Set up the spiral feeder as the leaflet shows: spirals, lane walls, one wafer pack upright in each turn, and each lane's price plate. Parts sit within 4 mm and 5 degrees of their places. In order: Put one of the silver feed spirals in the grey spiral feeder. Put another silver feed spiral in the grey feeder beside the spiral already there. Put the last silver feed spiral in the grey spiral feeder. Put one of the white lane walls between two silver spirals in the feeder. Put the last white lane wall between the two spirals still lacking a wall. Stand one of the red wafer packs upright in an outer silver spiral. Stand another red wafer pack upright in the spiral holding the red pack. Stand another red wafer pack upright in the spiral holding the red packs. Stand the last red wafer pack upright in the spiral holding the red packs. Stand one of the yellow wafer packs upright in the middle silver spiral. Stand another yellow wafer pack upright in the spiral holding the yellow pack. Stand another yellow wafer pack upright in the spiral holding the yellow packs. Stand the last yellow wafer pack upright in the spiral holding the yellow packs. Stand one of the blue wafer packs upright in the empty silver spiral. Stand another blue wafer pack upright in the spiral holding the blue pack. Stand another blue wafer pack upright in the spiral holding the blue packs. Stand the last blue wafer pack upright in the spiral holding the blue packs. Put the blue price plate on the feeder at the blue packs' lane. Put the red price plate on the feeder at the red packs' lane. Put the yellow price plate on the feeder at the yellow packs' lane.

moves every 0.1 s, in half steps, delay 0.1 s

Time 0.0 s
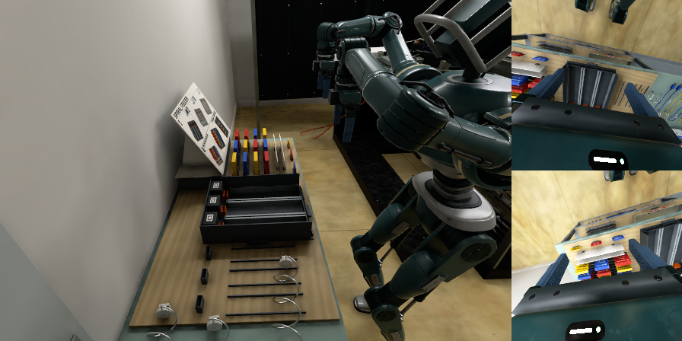C534 R564582515500600501497501400110e630530549 L560585428501600501497501400110e564545354

hold
B502502496
B507508484
B514516469
B521523456
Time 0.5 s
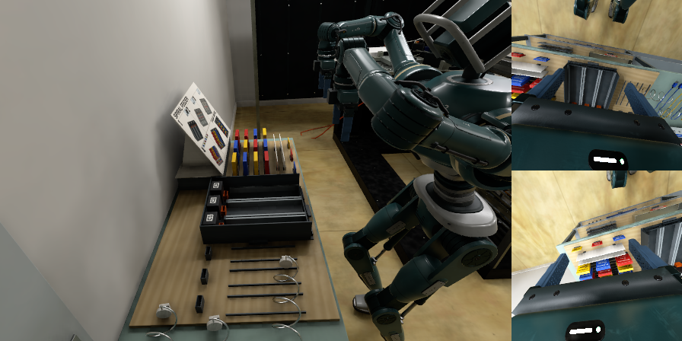C534 R565582516499600501493500400110e633530547 L557585429500600501493501400110e558545355

B526528447
B528530441
B528529441
B525526447
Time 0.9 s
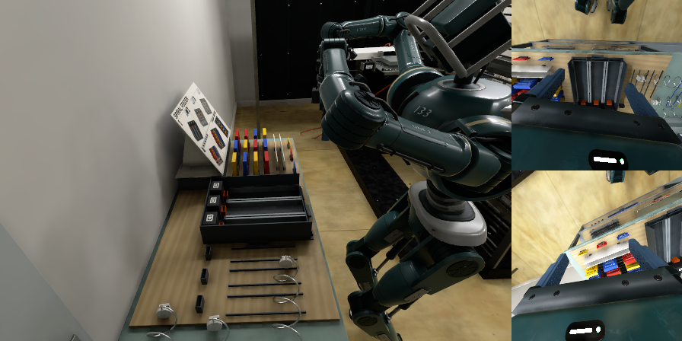C534 R568582516500600501476501403110e641530536 L546585432501600501476501403110e534545359

B520522457
B514515470
B507507485
hold
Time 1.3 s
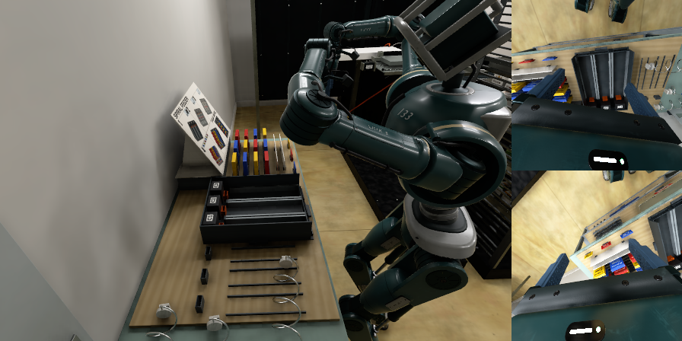C534 R570582517500600501467501406110e644530529 L539585435501600501467501406110e521545364

hold
hold
hold
hold
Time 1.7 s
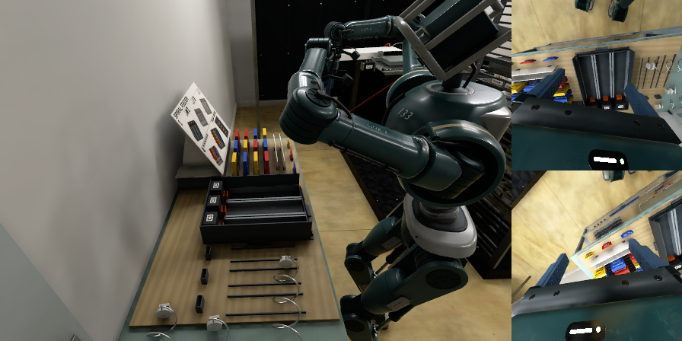C534 R570582517500600501467501406110e644530529 L540585436501600501467501406110e521545364

hold
L497504492500492500500
L494508483500484500500
L492512472500474500500
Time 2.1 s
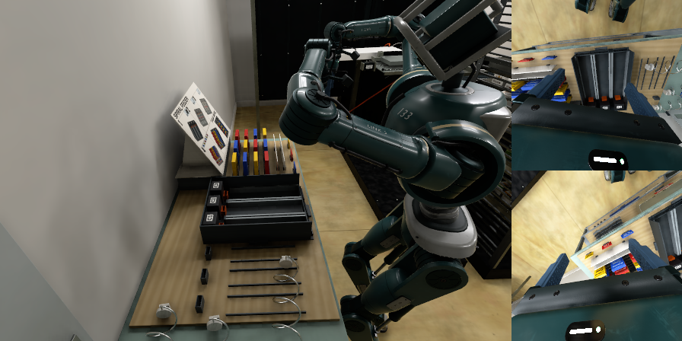C534 R570582517500600501467501406110e644530529 L539586434501600501472501404110e521545362

L490514466500466500500
L488516463500462500500
L487518461500462500500
L487518461500462500500
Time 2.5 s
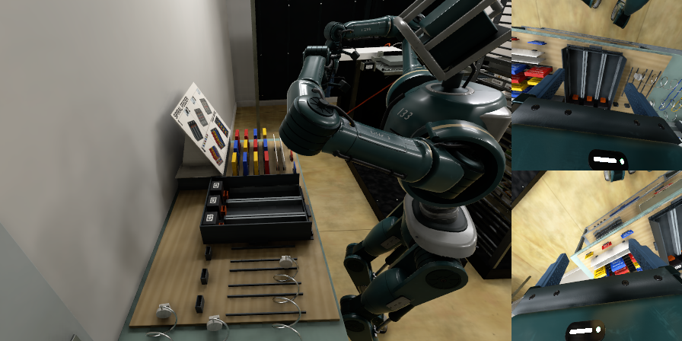C534 R570582517500600501467501406110e644530529 L537589426501600501499501400110e521546353

L487518461500462500500
L489518460500462500500
L489518460500462500500e508500457
L487516461500462500500
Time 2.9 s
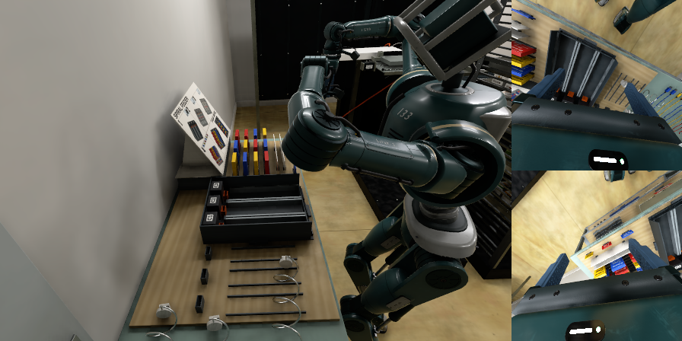C534 R570582517500600501467501406110e644530529 L534593417500600501528501404110e522548343

L487516461498460501500
L487518461498462501500
L487518461500462500500
L488516463500462500500
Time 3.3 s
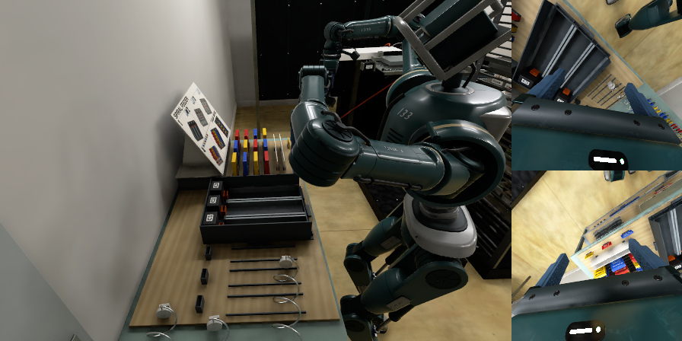C534 R570582517500600501467501406110e644530529 L532597409500600501554501416110e524550334

L490518461500462500500
L487518461500462500500
L487516461500462500500
L487516461500462500500
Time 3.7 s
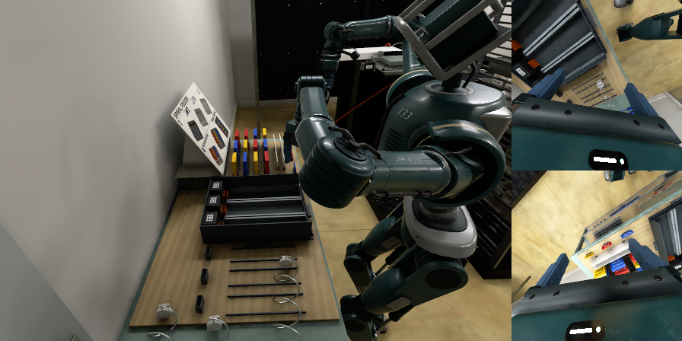C534 R570582517500600501467501406110e644530529 L529601401500600501576501435110e527553325

L489518460500462500500e520508464
L489518460498462501500
L487516461498462501500
L487518461500462500500
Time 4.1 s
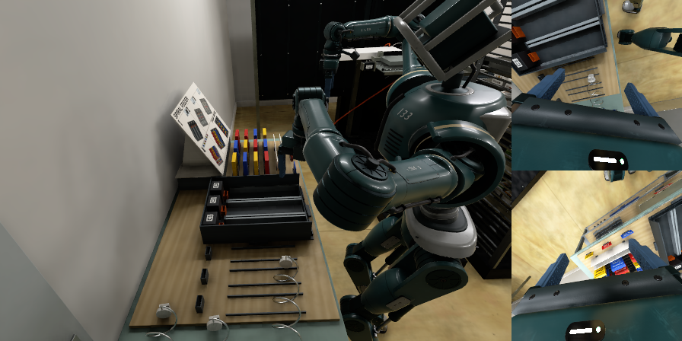C534 R570582517500600501467501406110e644530529 L527604392499600500591501460110e531555317

L489518460499462498496
L489518460499462498500
L488518463500462500500
L488518463500462500500
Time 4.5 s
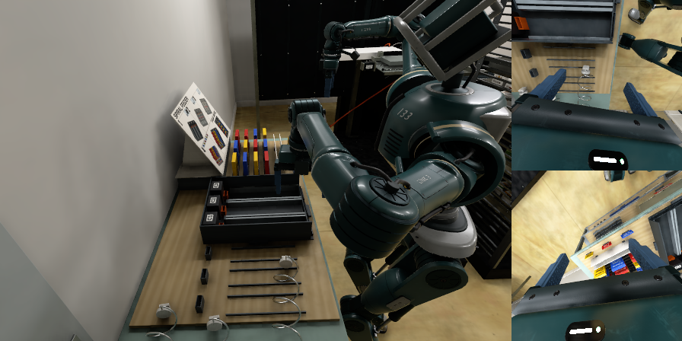C534 R570582517500600501467501406110e644530529 L524608383500600500599500487106e536559309

L487516461500462500495
L489516460500462500500
L490518461498462501500
L488518463498462501500
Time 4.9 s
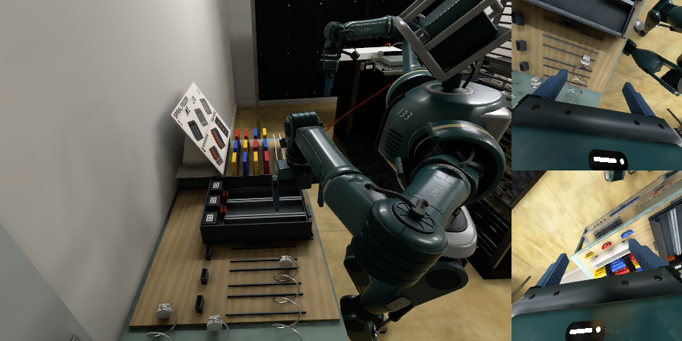C534 R570582517500600501467501406110e644530529 L522612375500600500599500516101e541564302

L488518463500462500496
L487518461500462500500
L487518461500462500500
L487518461500462500500
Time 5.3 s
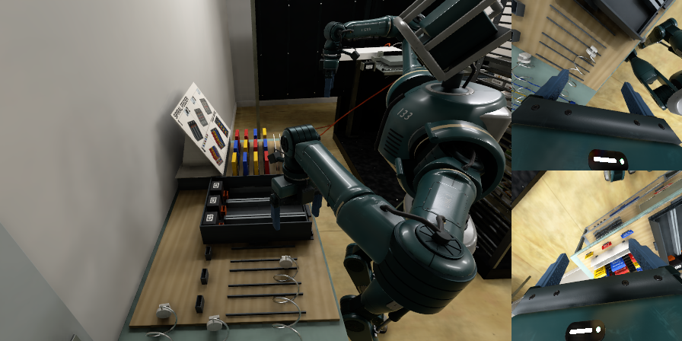C534 R570582517500600501467501406110e644530529 L519616366500600500590500544097e547568297

L488518463500462500495
L488516463500462500500
L487516461500462500500
L489518460500462500500
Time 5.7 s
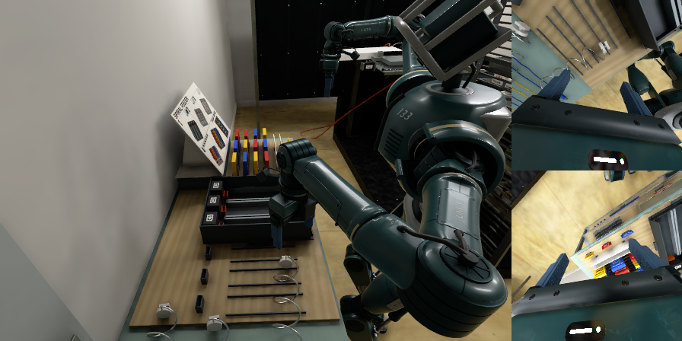C534 R570582517500600501467501406110e644530529 L516620358501600500574499568092e553571293

L490518461497462499496
L488518463497462499500
L487522461500462500500
L488542463500464500500
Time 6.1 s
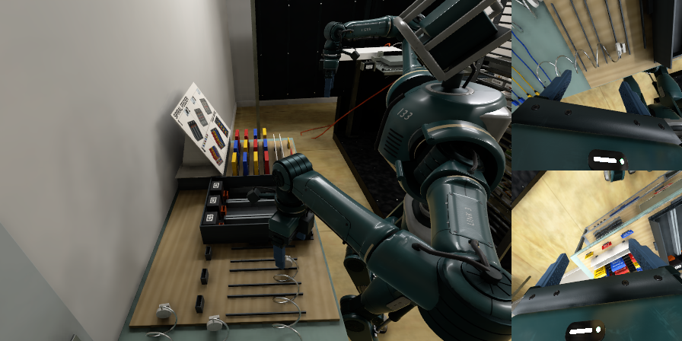C534 R570582517500600501467501406110e644530529 L514624350501600500551499586088e559574290

L491562470500470500500
L494566483500482500500
L497554492500494500503
L501530497
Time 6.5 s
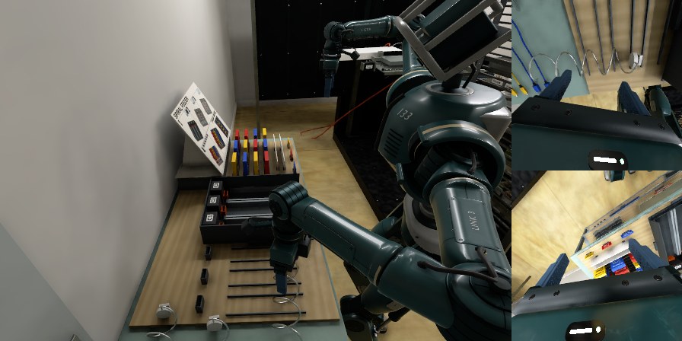C534 R570582517500600501467501406110e644530529 L513637345502600500538499593089e561576289

hold
L500500500499500503495
hold
L500500500500500500500
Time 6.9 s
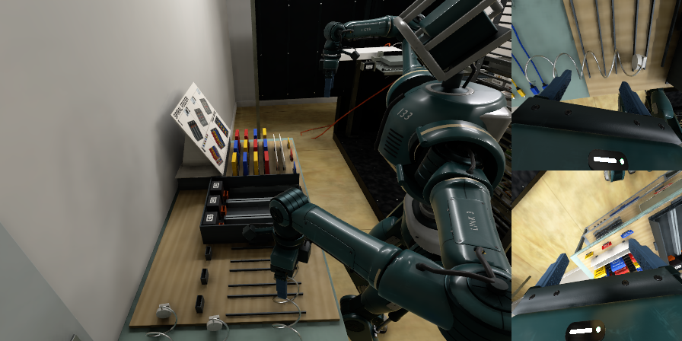C534 R570582517500600501467501406110e644530529 L513638345501600500538500593086e561576288

hold
hold
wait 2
L497514502501500502500
L494532502501498502500
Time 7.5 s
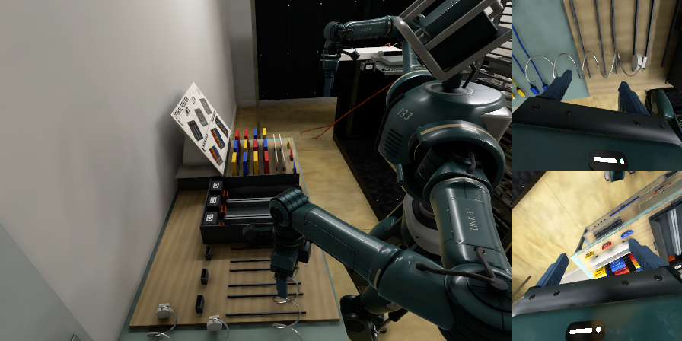C534 R570582517500600501467501406110e644530529 L512639345500600500538500592086e561576288

L494544499501498502500
L496548498
L498544501
L498534501
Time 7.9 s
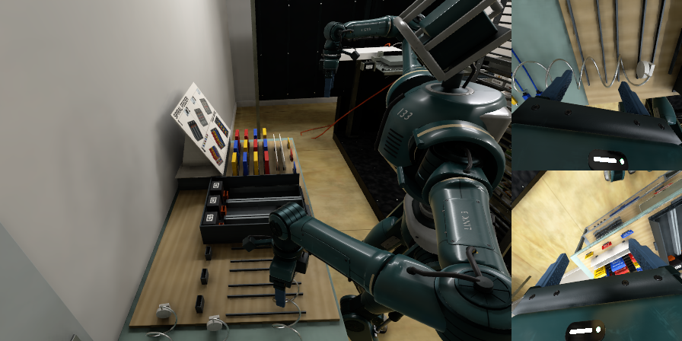C534 R570582517500600501467501406110e644530529 L512650345500600501537499593086e559576289

L500518500
hold
hold
L500500500
hold
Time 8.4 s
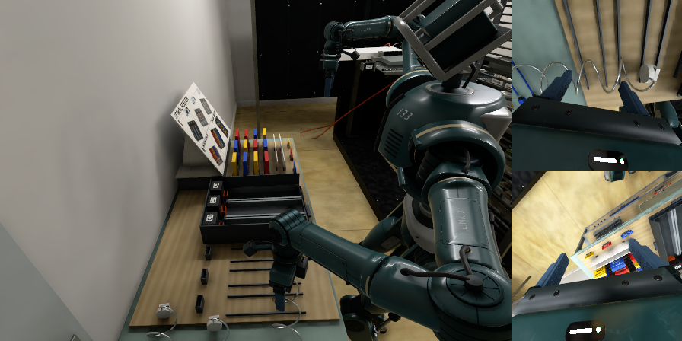C534 R570582517500600501467501406110e644530529 L511651345500600501537499593086e559577289

L500500500500500500471
hold
hold
hold
hold
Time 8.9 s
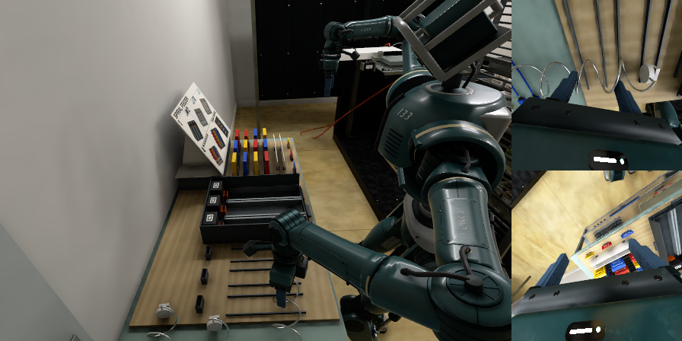C534 R570582517500600501467501406110e644530529 L511651345500600501537499593063e559577289

hold
L500490500
L500470500500500500492
L500442500
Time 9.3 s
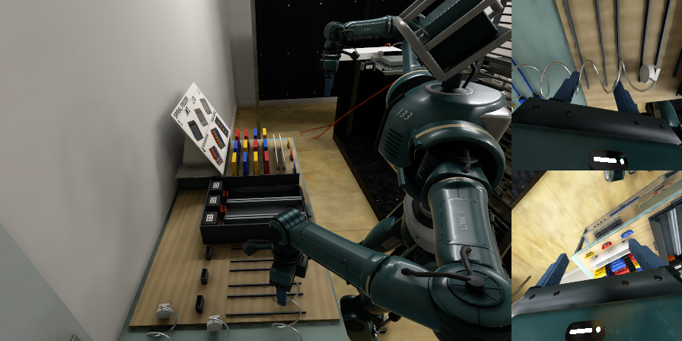C534 R570582517500600501467501406110e644530529 L511648345500600501537499593063e560576289

L499416503500498500500
L497408518500492500500
L493420542500482500500
L489444561500472500500
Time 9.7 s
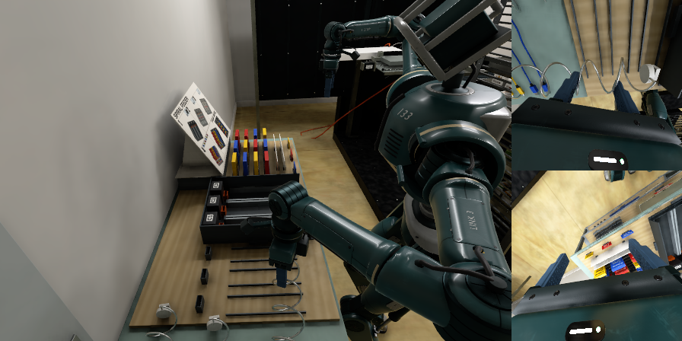C534 R570582517500600501467501406110e644530529 L511630349499600501531499595062e558575290

L486474575500466500500
L485492581500464500500
L485500581502464499500e435482551
L485500581502464499500e438476556
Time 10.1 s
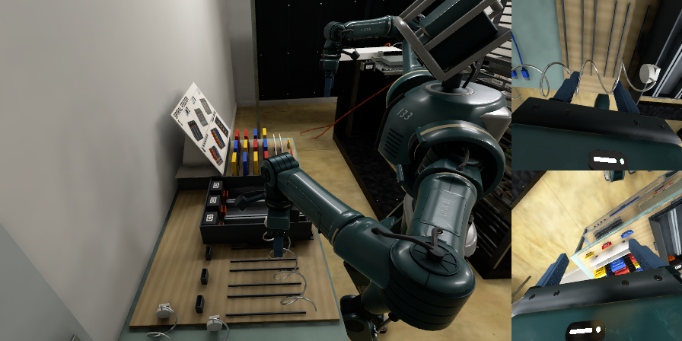C534 R570582517500600501467501406110e644530529 L508627366500600501505499600062e544571299

L486498582501464502500e440484559
L486498582501464502500e443488564
L486500582500464500500
L485500581500464500500
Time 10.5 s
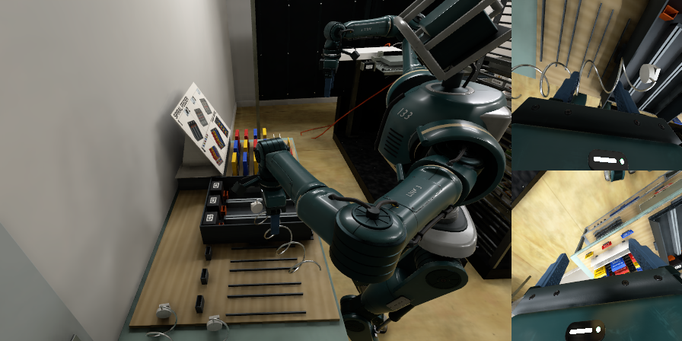C534 R570582517500600501467501406110e644530529 L504627384500600500478500598062e531568313

L485498581501464502500
L486498580501464502500
L486498580501464502500
L486500582503464501500
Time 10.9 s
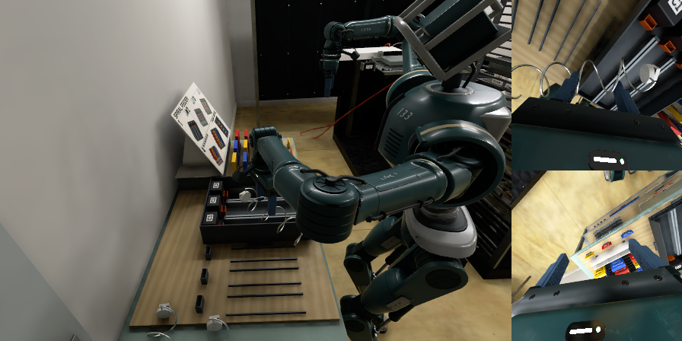C534 R570582517500600501467501406110e644530529 L501627401500600500452500588062e522566329

L486500582503464501500
L485498581500464500500e479492579
L485498581500464500500e484488583
L486498582501464502500e489492580
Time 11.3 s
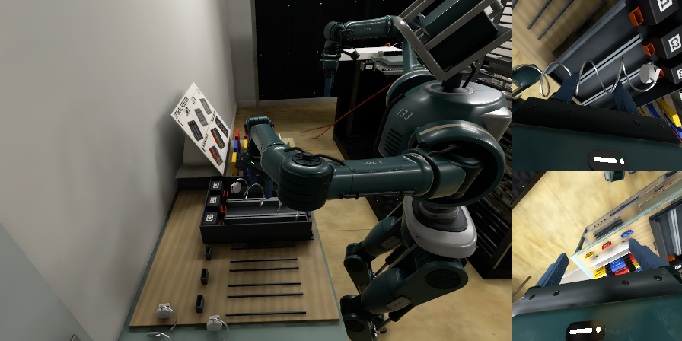C534 R570582517500600501467501406110e644530529 L497627421500600500428500569062e517565346

L486498580501464502500e492504581
L485498581501464502500e496506580
L485500581501464502500e502504582
L486500582501464502500e508498585
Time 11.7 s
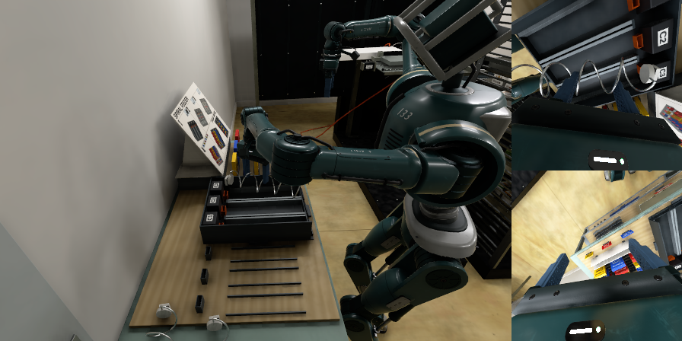C534 R570582517500600501467501406110e644530529 L494627437500600500413500550062e516566364

L486500580501464502500e512504587
L488504567501470502500
L492518543501482502500
L495522522501492502500
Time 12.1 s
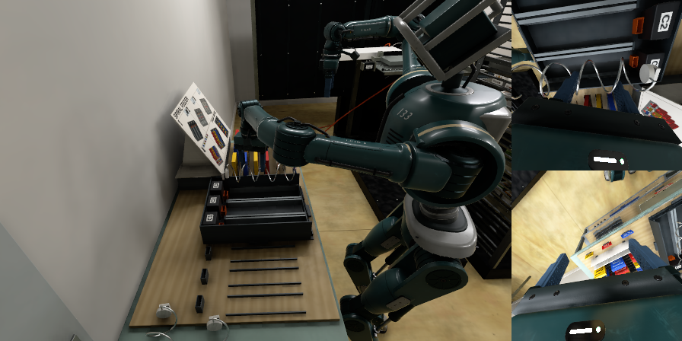C534 R570582517500600501467501406110e644530529 L492630451500600500404500529062e518568380

hold
L500502500
L499500498500500500500
hold
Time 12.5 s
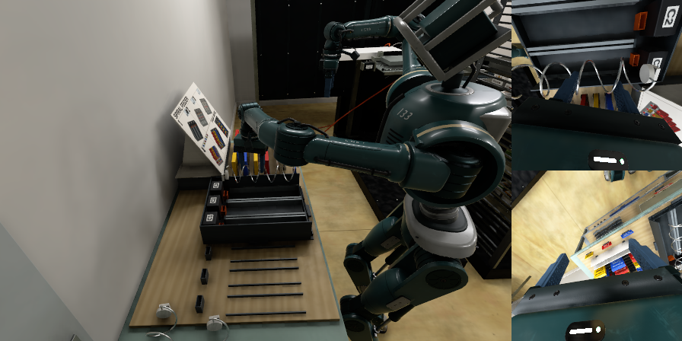C534 R570582517500600501467501406110e644530529 L491630451500600500404499529062e518569381

hold
hold
L501514502
L502532503
L501552502
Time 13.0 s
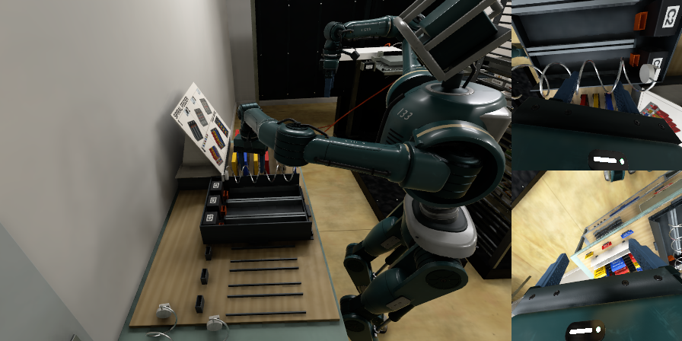C534 R570582517500600501467501406110e644530529 L492633452500600500404500529062e518571382

L498558501500498500500
L500550500
L501532502
L500516500
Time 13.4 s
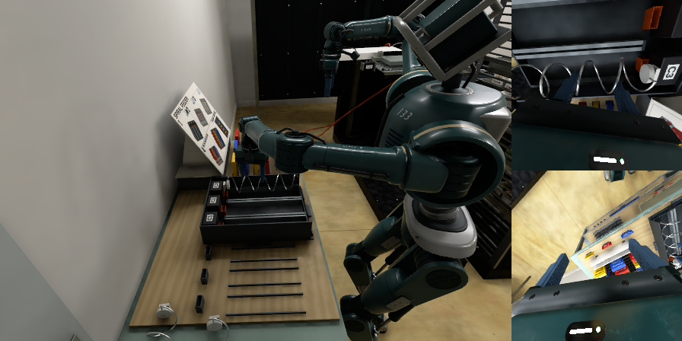C534 R570582517500600501467501406110e644530529 L492644452500600500404500528062e519576383

hold
hold
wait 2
L500502500
L498506501500502500500
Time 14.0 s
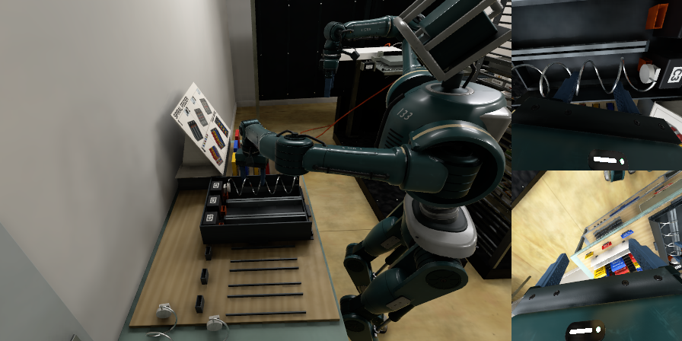C534 R570582517500600501467501406110e644530529 L492645452500600500404500528062e519576383

L498510501
L500510500
L500510500
L500510500
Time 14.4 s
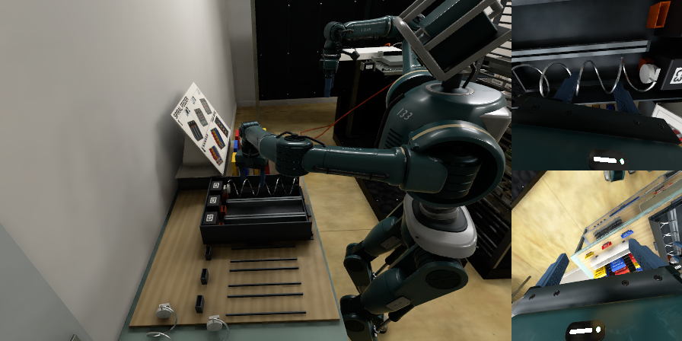C534 R570582517500600501467501406110e644530529 L491647452500600500404500529062e519578383

L500510500
L501512502
L501512502
L500510504
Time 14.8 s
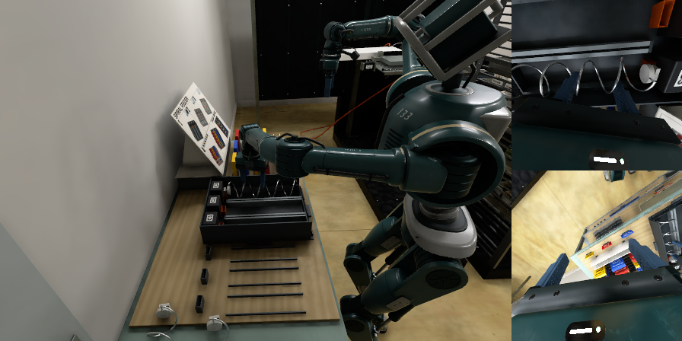C534 R570582517500600501467501406110e644530529 L492650452500600500404500529062e519579384

L499506503
L499504503
L501504502500502500500
hold
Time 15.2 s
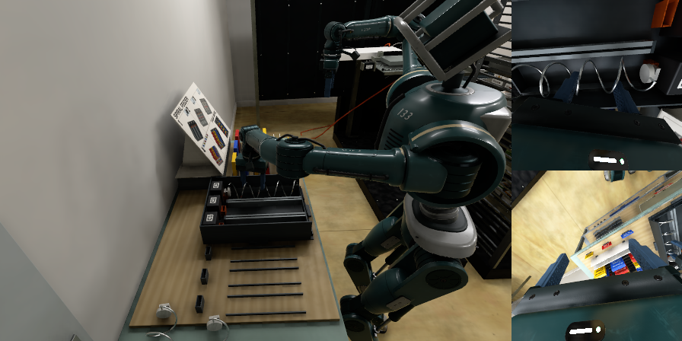C534 R570582517500600501467501406110e644530529 L491650452500600500404500528062e519580384

hold
L500500500500500500500
hold
hold
hold
L500500500500500500514
L500500500500500500510
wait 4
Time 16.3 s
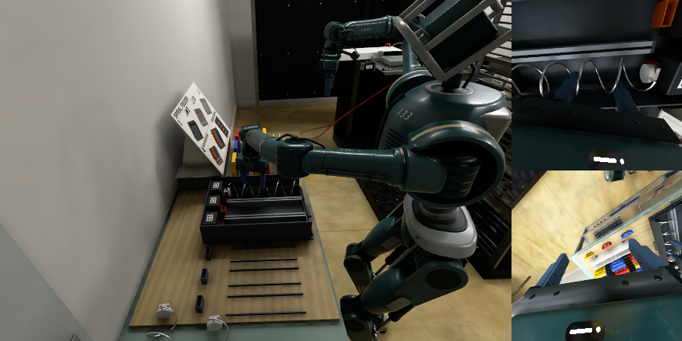C534 R570582517500600501467501406110e644530529 L492650452500600499404501528070e519579384

hold
hold
L500494500
L501476502
L498454497500502500500
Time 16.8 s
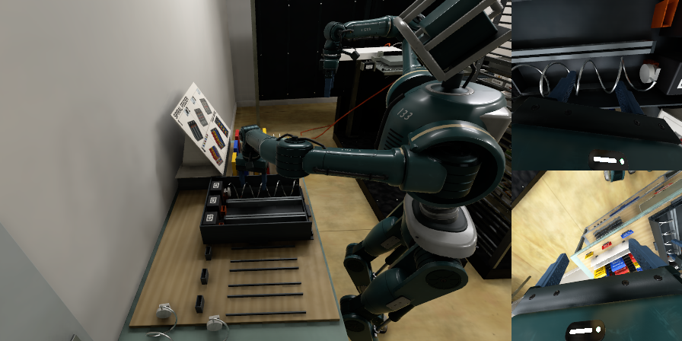C534 R570582517500600501467501406110e644530529 L492649452500600499404501528072e519578384

L494434483500506500500
L486436459498512501504
L476462428495522503500
L468492404493528504500
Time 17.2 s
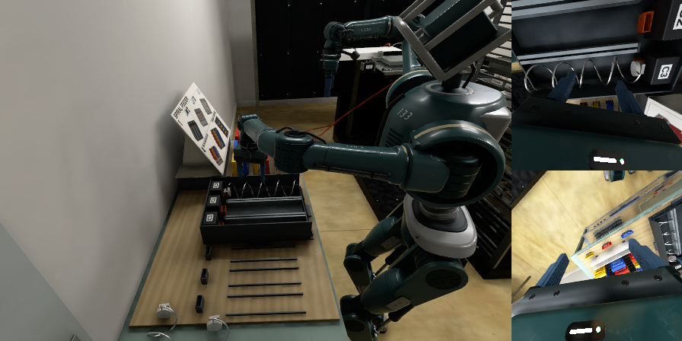C534 R570582517500600501467501406110e644530529 L490637446499600499406500535076e517571375

L464502395493530504500
L465502396493530504500
L467500398493530504500
L465500396493530504500
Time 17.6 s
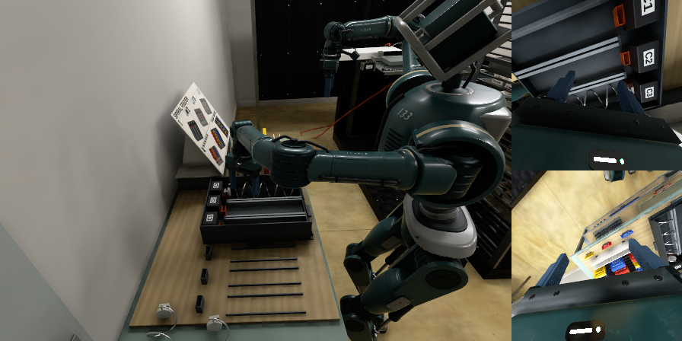C534 R570582517500600501467501406110e644530529 L482637424494600495417498555076e515570356

L465500396493530504500
L467502398493530504505
L465500396493530507500
L464500398493528507500
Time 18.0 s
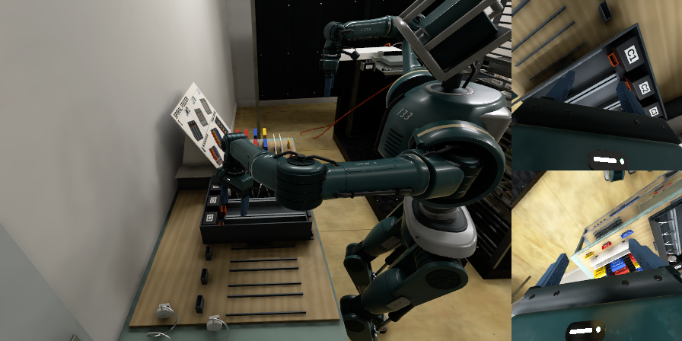C534 R570582517500600501467501406110e644530529 L474637399488599492433498575081e518569339

L465500399493528504500e523496431
L467500398493530504500e525496435
L467500398493530504500e527498438
L465500399493530504500e529502441
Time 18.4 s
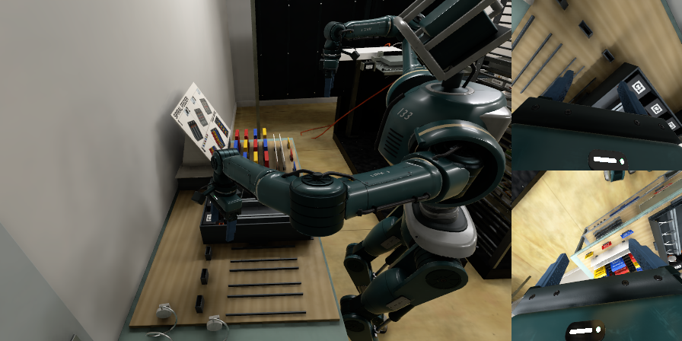C534 R570582517500600501467501406110e644530529 L468637379483598491449499586081e524569325

L465500399494530506500e532504442
L465500399494530506504
L467502398493530504500
L467502398493530504500
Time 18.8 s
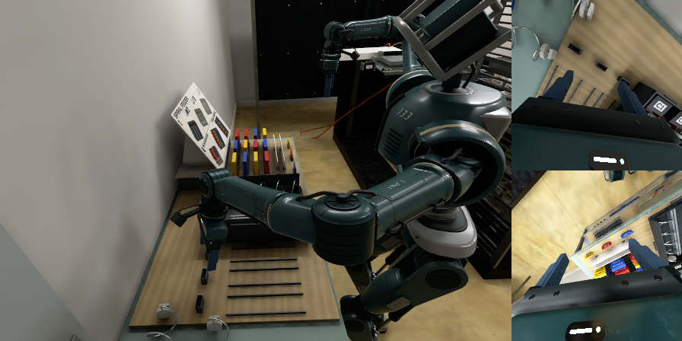C534 R570582517500600501467501406110e644530529 L460637357477597491470501595085e530570313

L465500399494530506500
L465500399493530507500
L465500399493530507500
L466502401494530506500
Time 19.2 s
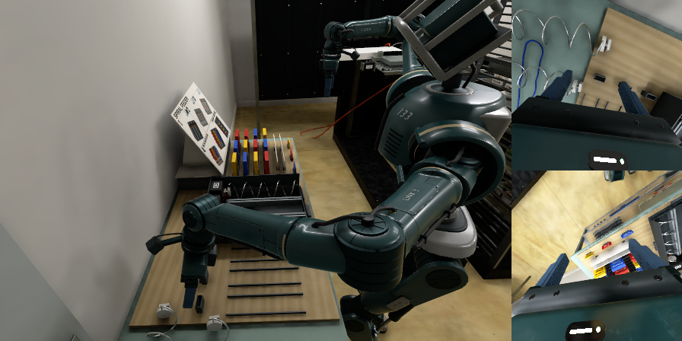C534 R570582517500600501467501406110e644530529 L453637335470595492491506599085e536572306

L467506403493530504500
L472516418493524504500
L482530450498516504500e499506503
L491534478
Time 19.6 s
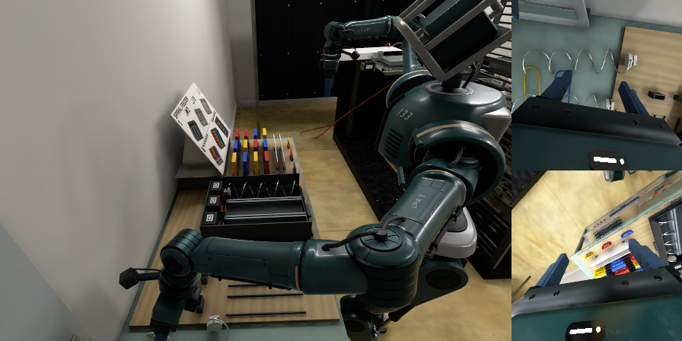C534 R570582517500600501467501406110e644530529 L447640316466594494510510599085e538574305

L497518495498502501500
hold
hold
hold
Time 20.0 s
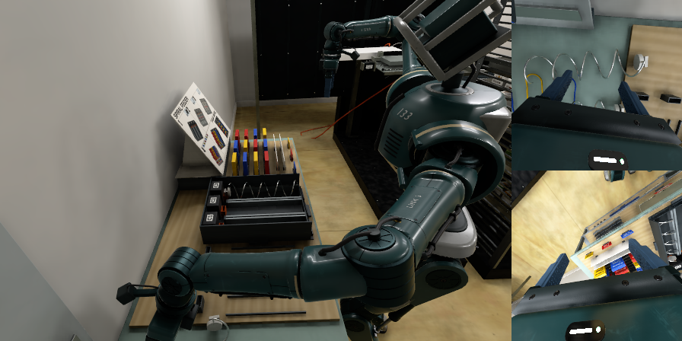C534 R570582517500600501467501406110e644530529 L446643315465594495512510599085e537575305

hold
L492512498
L483526496
L479538497503500501500
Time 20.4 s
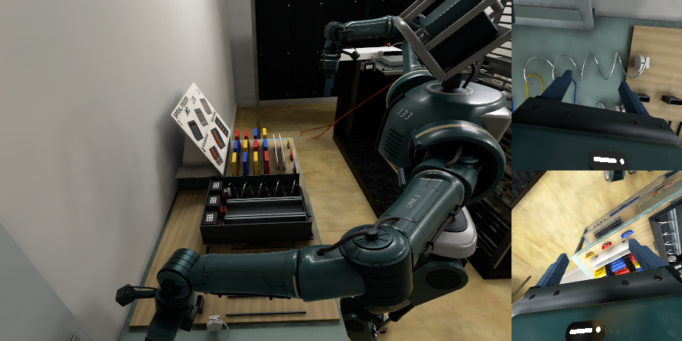C534 R570582517500600501467501406110e644530529 L444646314466594495512510599085e536576307

L479540497
L485536498
L488530500
L493518500
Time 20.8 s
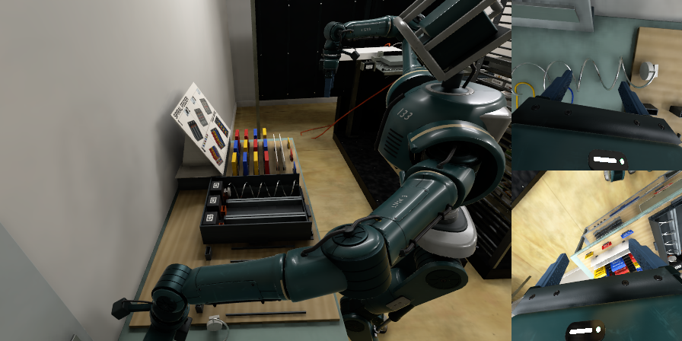C534 R570582517500600501467501406110e644530529 L441654314465594496512509599085e532580312

hold
hold
hold
L501500497500500500471
hold
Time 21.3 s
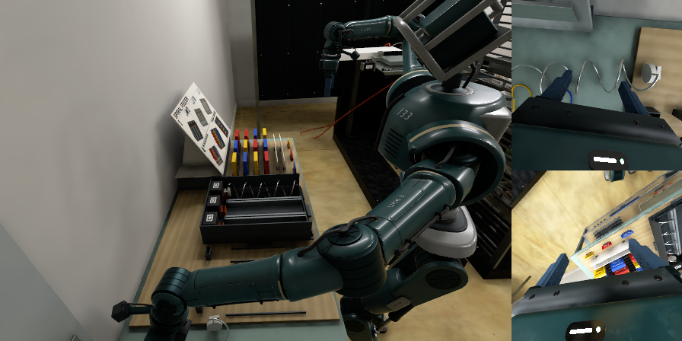C534 R570582517500600501467501406110e644530529 L440654314465594496512509599085e531580312

L500500500
hold
hold
hold
